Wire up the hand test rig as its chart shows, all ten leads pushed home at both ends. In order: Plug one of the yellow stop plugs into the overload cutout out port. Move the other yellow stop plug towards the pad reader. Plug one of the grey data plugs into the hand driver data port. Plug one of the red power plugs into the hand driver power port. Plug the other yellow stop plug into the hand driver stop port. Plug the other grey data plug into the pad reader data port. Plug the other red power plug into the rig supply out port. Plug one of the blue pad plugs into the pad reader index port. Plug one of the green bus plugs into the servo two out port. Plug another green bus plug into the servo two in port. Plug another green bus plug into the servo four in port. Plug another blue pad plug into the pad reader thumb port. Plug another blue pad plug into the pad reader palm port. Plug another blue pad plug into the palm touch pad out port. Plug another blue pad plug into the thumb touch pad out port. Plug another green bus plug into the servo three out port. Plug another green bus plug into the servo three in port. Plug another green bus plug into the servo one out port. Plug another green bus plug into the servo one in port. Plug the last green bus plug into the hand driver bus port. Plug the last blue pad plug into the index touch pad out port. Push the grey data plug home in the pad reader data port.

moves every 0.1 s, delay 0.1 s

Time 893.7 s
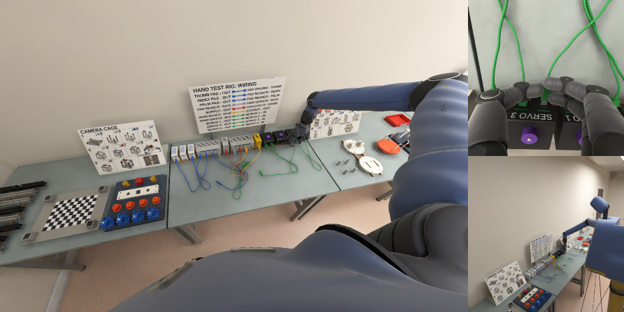C553 R609711438495600501404495473003t500485659i515505657m485515660e651565352 E488552

hold
R499498499
hold
R498498500
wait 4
Rt500507497i500499500m500490494
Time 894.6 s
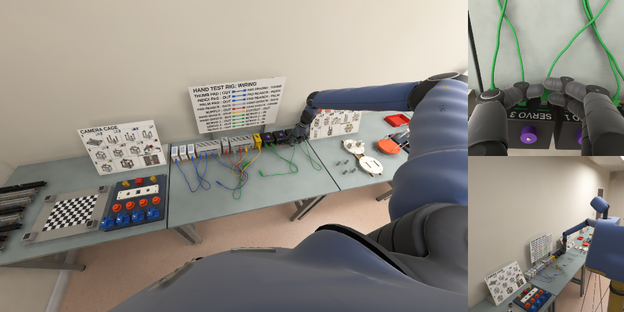C553 R609711439495600501404495473003t500485659i515505657m485515660e650565353 E488552

R499499500
Rm500489494
R499498501i500499500
R499497501
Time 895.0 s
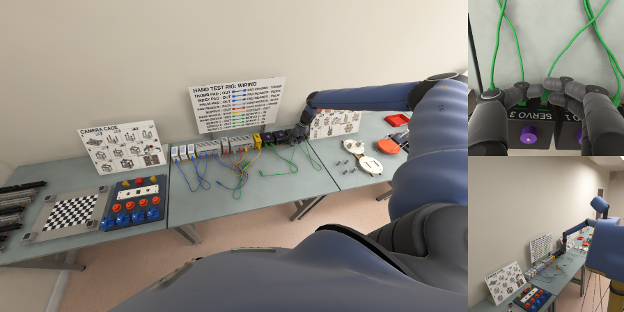C553 R609711439495600501404495473002t500485659i515504657m485515660e650565353 E488552

hold
R499498500
R499498501
hold
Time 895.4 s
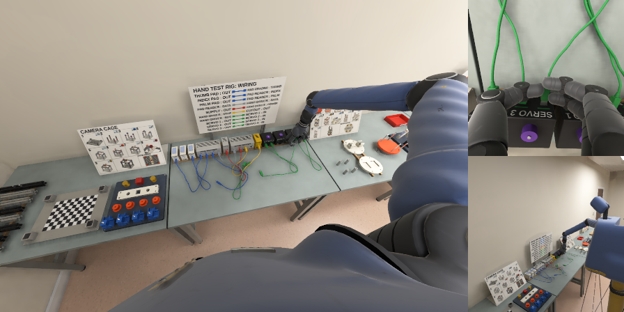C553 R609711440495600501404495473002t500485659i515503657m485515660e650565353 E488552

R498498500
R498498501
hold
R499498499
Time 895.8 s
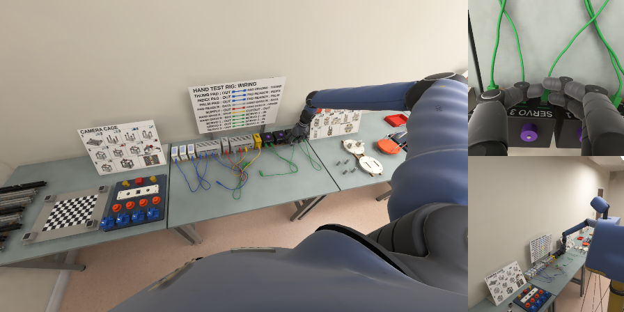C553 R609711440495600501404495473001t500485659i515503657m485515660e649565354 E488552

hold
hold
hold
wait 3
R499498499500500499500
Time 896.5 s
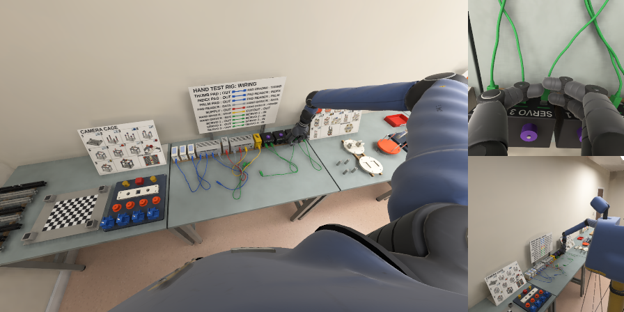C553 R609711440495600501404495473001t500485659i515503657m485515660e649565354 E488552

R499498499501499497500
R499498499501498496500
R500498499501498497500
R500498499500499498500t500508495i500499500
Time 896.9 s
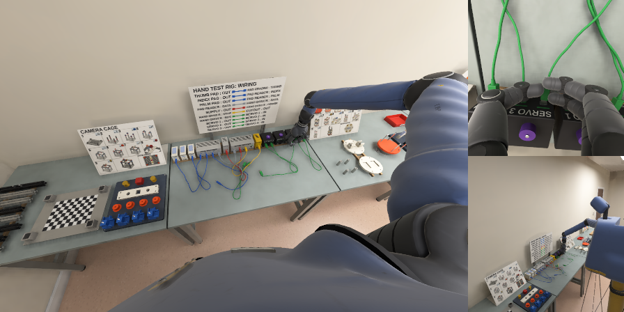C553 R609711440499600503404500471001t500485660i515503657m485515660e648565355 E488552

R500498500500500499500
hold
R499498501
R499498502
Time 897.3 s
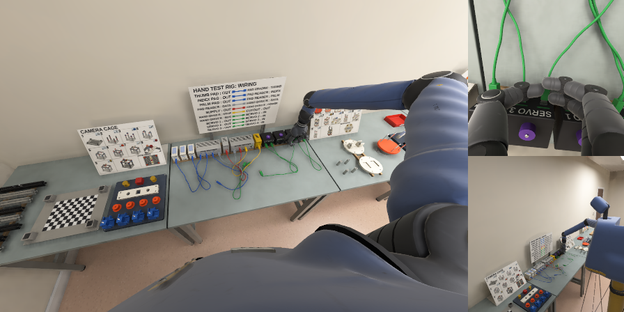C553 R609711441500600502404501471001t500485659i515503657m485515660e648565355 E488552

R499498502
R499497502
hold
hold
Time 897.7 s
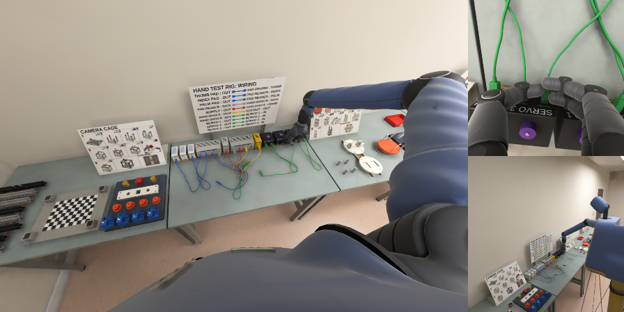C553 R609711442500600502404501471001t500485659i515503657m485515660e647565356 E488552

R499498500
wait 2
Rt500509496i500499500m500488494
R499498500t500511494i500497499m500486493
Rt500512493i500497498m500485492
R498498501t500512493i500497499m500484492
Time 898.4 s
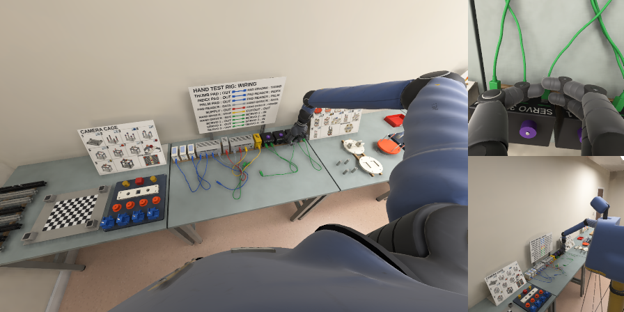C553 R609711442500600502404501471000t500486660i515502657m485515660e647565356 E488552

Rm500484491
R498498501
hold
R499498501
hold
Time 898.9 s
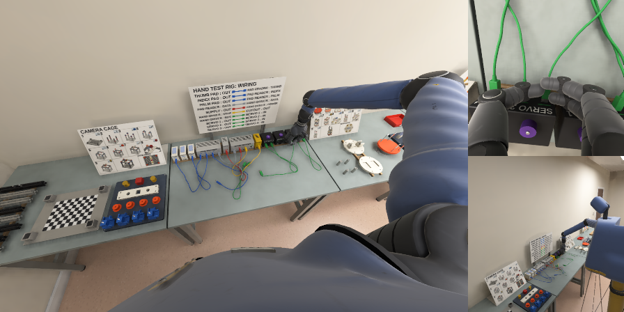C553 R609711442500600502404501471000t500486660i515500656m485516661e646565356 E488552

hold
R499499500t500507496m500490495
R499499498t500501500i500499500m500499500
Rt500499500i500501500m500501500
R499499497t500497500i500503500m500503500
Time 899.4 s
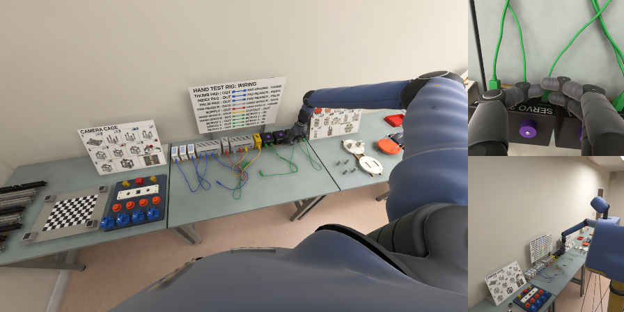C553 R609711442500600503404501471000t500486660i515500657m485515661e647565356 E488552

R500498494t500496500i500505500m500505500
R501497491500501500500t500495499i500510501m500505500
R502497490499505500500t500497499i500512502m500501499
R501497490498508500500t500499499i500510503m500497499
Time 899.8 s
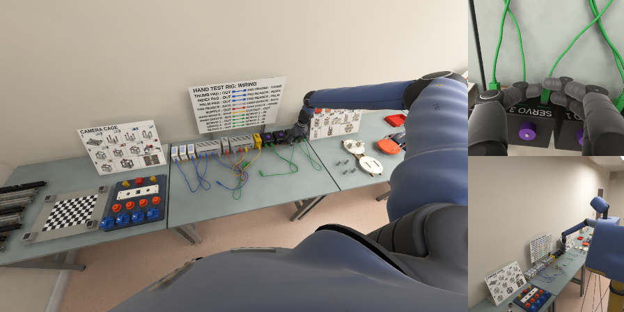C553 R609711440500600502404501471008t500482660i515505657m485520661e648565354 E488552

R497498493498506500500i500506502
R494498496t500501500i500503502
R495498498t500501500i500502501
R497498498
